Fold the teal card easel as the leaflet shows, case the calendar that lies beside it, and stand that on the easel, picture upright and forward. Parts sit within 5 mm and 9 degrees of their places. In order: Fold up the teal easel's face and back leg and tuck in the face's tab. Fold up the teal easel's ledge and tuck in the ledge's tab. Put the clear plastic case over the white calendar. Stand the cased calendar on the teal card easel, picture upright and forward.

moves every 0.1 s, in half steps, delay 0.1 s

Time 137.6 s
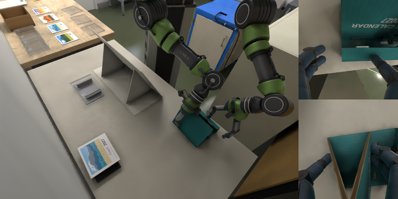C551 R549656346500600500584500554071t500461646i512548647m488550647e505565408 L584650337469595491450492586089t500555646i512449646m488449647e601560403

L486496493t500501500
L483496490497496499500t500499499
L483496490t500497499
L483496490t500495500
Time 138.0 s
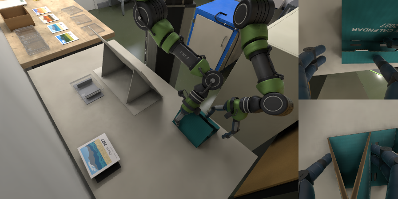C551 R549656347499600500584501554071t500462646i512549647m488550647e505565408 L582649336470595490448492585092t500558646i512449646m488449647e600559403

Lt500494500
Lt500494500
Lt500494500
Lt500494501
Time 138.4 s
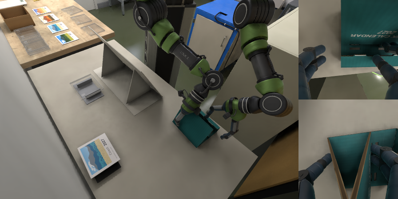C551 R549656347499600500584501554071t500462646i512549647m488550647e505565408 L580648335470595490448492585089t500555645i512449646m488449647e599559403

Lt500494501
L501504497497498499500t500493501
L504506498
L506508500t500493501
L508512503t500492501
L508516503
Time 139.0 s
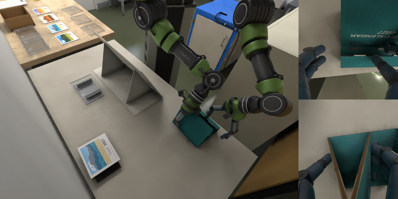C551 R549656347499600500584501554071t500462646i512549647m488550647e505565408 L580648335469595490448492585088t500554645i512449646m488449647e600559403

L508518503495500498500
L506520504494500496500
L503522501493500494500
L499524498493500494500
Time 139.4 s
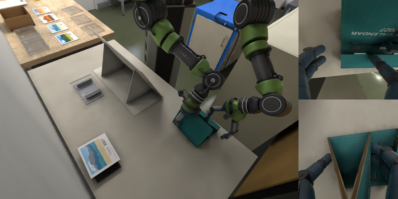C551 R549656347499600500584501554071t500462646i512549647m488550647e505565408 L581650335470595489447493585085t500551645i512449646m488449647e600559403

L498520496
L501514497494500496500
hold
hold
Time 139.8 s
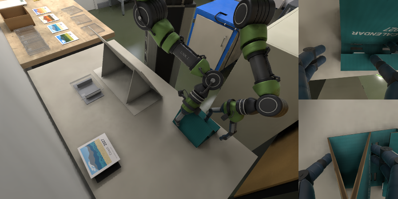C551 R549656347499600500584501554071t500462646i512549647m488550647e505565408 L581652335471595488447495585085t500551646i512449646m488449647e600559403

Lt500496501
hold
L500506500
L495508498495500498500
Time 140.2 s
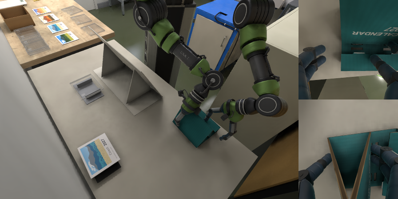C551 R549656347499600500584501554071t500462646i512549647m488550647e505565408 L581652335471595488447495585085t500551646i512449646m488449647e600559403

L491510495t500496500
L489514494494500496500
L491516493492500497500t500498500
L491520495491500495500
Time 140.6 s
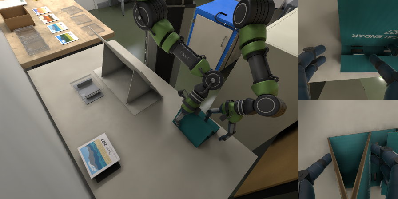C551 R549656347499600500584501554071t500462646i512549647m488550647e505565408 L579653334472595486447497585083t500549646i512449646m488449647e599559402

L492520497491500495500
L492520497t500501500
L494514496494500496500t500503500
hold
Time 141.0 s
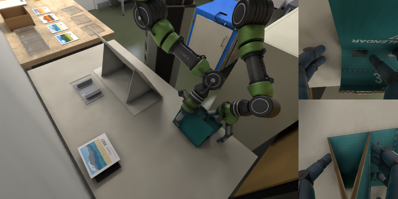C551 R549656346499600500584501555071t500462646i512549647m488550647e505565408 L578656333474595483447501585083t500549646i512449646m488449647e598559402

hold
hold
hold
hold
hold
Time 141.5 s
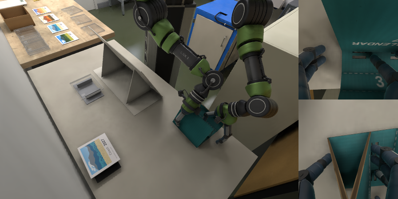C551 R549656346499600500584501555071t500462646i512549647m488550647e505565408 L578657333475595482447503585085t500551646i512449646m488449647e598559402

L501500502
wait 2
L504470505504488500500t500495500i500506501m500505500
L508440510512476502500t500489500i500513501m500511500
L512420512518468501500i500512500m500511500
L512418512520464502500t500489500i500511500m500511500
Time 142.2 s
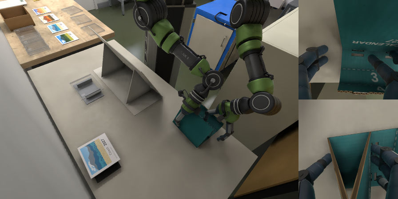C551 R549656346499600499584501555071t500462646i512549647m488550647e505565408 L578650334477596484438498579068t500543646i512459647m488457647e598562408

L514432514520462502500t500489500i500512500m500512500
L516448517522460502500t500488500i500512500m500512500
L519464520522460502500t500489500i500511500m500512500
L520474522522460502500t500492498i500506499m500506499
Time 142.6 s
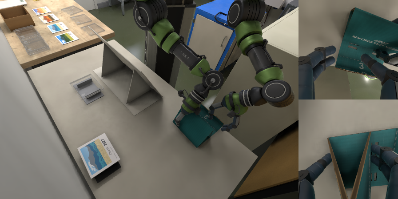C551 R549656346499600500584501555071t500462646i512549647m488550647e505565408 L581640336478597490424490565045t500531646i512470647m488469647e599563413

L520482522522460502500t500496500i500504500m500503500
L520486522522460502500t500493499i500505499m500505499
L521492524522458502500t500486496i500512497m500511497
L521498524522458502500t500501500i500501500m500502500
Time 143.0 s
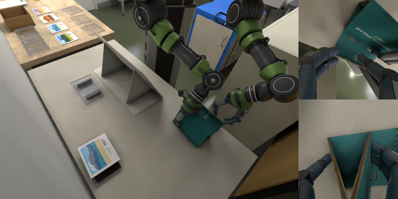C551 R549656346499600500584501555071t500462646i512549647m488550647e505565408 L584637340479598497412482544030t500523645i512476646m488475646e599564416

L520502526522458502500t500505501i500497501
L520506526522460502500
L520506528522460502500
L520506526520460502500
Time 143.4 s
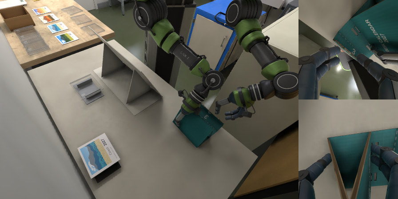C551 R549656346499600500584501555071t500462646i512549647m488550647e505565408 L587638345477597506404477515032t500525645i512476647m488476646e600565421

L520508526522460500500m500499500
L520510526520460500500
L517518521517468499500
L514530518512476502500
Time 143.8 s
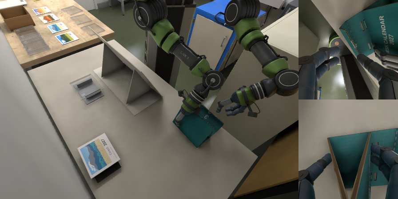C551 R549656346499600500584501555071t500462646i512549647m488550647e505565408 L590639349475596511403476493033t500525645i512476647m488476647e601566424

L509542511
L506548508503494501500
L503536503
hold
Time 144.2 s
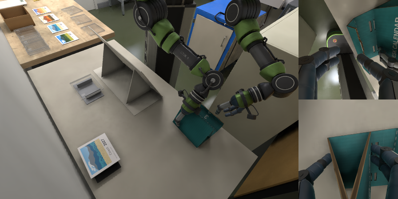C551 R549656346499600500584501555071t500462646i512549647m488550647e505565408 L592646351473595513404475484033t500525645i512476647m488475647e601566424

L501506502
L501502502
hold
hold
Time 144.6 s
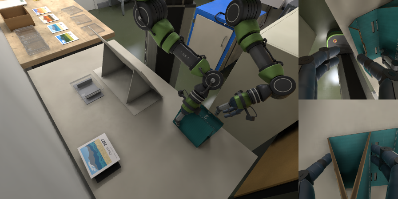C551 R549656346499600500584501555071t500462646i512549647m488550647e505565408 L592647351473595513404475484033t500525645i512476647m488475647e601566423

L494502496499500498500
L488504492497500497500
L479504487495500498500
L473504483494500496500
L471506482491500495500
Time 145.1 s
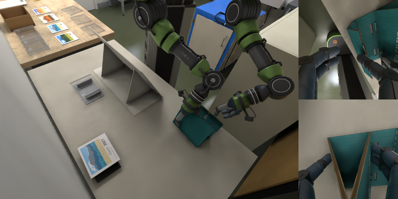C551 R549656346499600500584501555071t500462646i512549647m488550647e505565408 L590648350475596512404476485032t500525645i512476647m488475647e601566423

L472510484489500494500
L477516486486500493500
L480520489485502491500
L485522491485506491500t500501501
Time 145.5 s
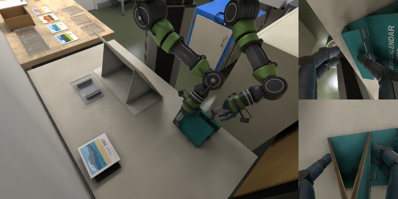C551 R549656346499600500584501555071t500462646i512549647m488550647e505565408 L585649347478597506403479486032t500525645i512476647m488475647e599566424

L488522492485510491500t500501501
L490524491482516488500
L491522493479520487500t500501500
L490522491479522485500
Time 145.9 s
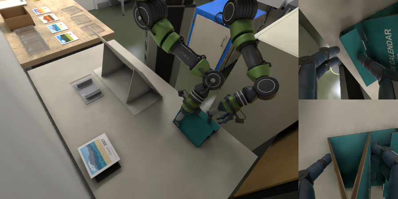C551 R549656346499600500584501555071t500462646i512549647m488550647e505565408 L583652345484599498401484494033t500526646i512476647m488475647e598566425

L490518491479524485500
L493514494485518489500
hold
Lt500499500
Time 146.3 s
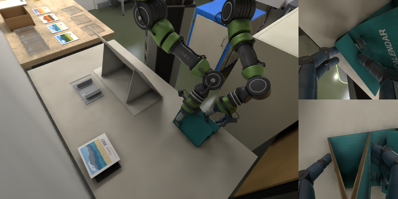C551 R549656346499600500584501555071t500462646i512549647m488550647e505565408 L582655343490599489401491507035t500527645i512475647m488475647e597567427

Lt500498500
Li500501499
hold
L498506501498502496500t500497500i500502499
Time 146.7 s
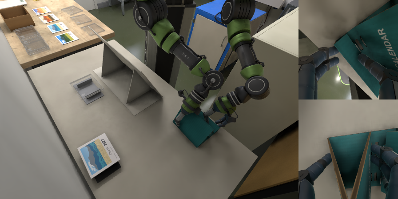C551 R549656346499600500584501555071t500462646i512549647m488550647e505565408 L582655343490599488401491508035t500527645i512474647m488475647e597567427

L497510497495506493500
L494512496490506491500m500502500
L491512495490506491500t500494498i500504499m500504499
L491510493490502491500
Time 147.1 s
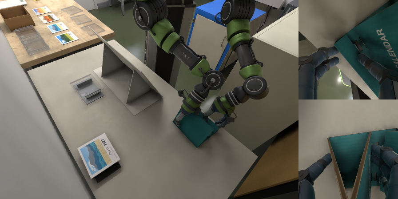C551 R549656346499600500584501555071t500462646i512549647m488550647e505565408 L581655342493599485401495511034t500527646i512474646m488476646e597567428

L491508493491498493500
L491506493493498494500t500496499
L491506493494498496500
L493504494
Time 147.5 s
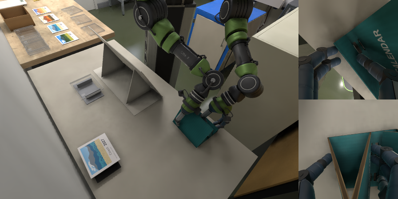C551 R549656347499600500584501554071t500462646i512549647m488550647e505565408 L579656341497598480400499510032t500524644i512472646m488479646e596567430

L496504495497502499500
hold
hold
hold
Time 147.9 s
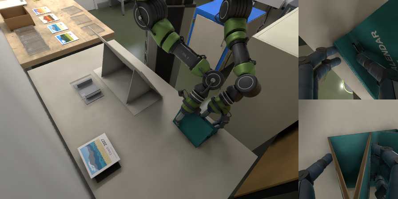C551 R549656347499600499584501554071t500462646i512550647m488550647e505565408 L579656341498598479400500509032t500524644i512471646m488479646e596567430

L498504496
L497506497
L497510497
L497512497
hold
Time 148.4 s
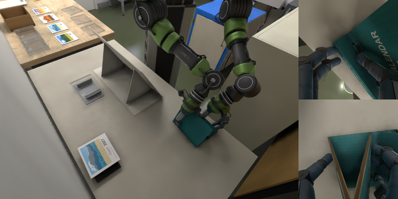C551 R549656347499600499584501554071t500462646i512550647m488550647e505565408 L579656341499598479400501509032t500525645i512471646m488479646e596567430

hold
L499508498
hold
hold
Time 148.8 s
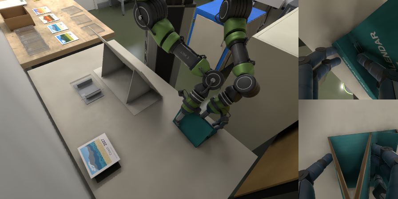C551 R549656347499600499584501554071t500462646i512550647m488550647e505565408 L578657341499598478400501509033t500525645i512471646m488479646e596567430

L501508497503506501500
L502508499503510501500
L504508498503512501500
L504508498503514501500
L504508498
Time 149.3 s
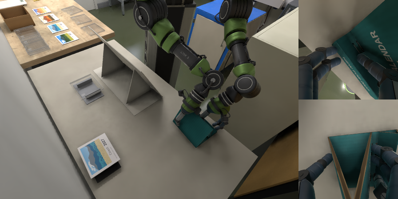C551 R549656347499600499584501554071t500462646i512550646m488550647e505565408 L579657341499598479401501513033t500525645i512472645m488479646e596567429

hold
hold
hold
Rt500504500i500498500m500498500 L503502501499490503500
Rt500499500i500499500m500499500 L504496500497476503500
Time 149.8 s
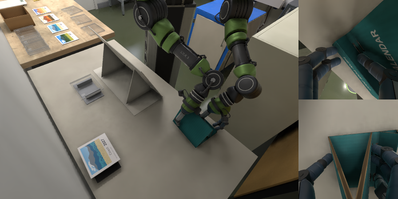C551 R549656347500600499584501554071t500462646i512550646m488550647e505565408 L579657341498598479401501515033t500526645i512472645m488479646e596567429

Rt500498500i500501500m500501500 L508486499495468504500
R498514505t500497500i500503500m500503500 L514474496495470504500
R496494506t500496500i500504500m500504500 L522454491496480502500t500502501i500499501m500496501
R496470506t500490499i500506500m500507500 L529438486
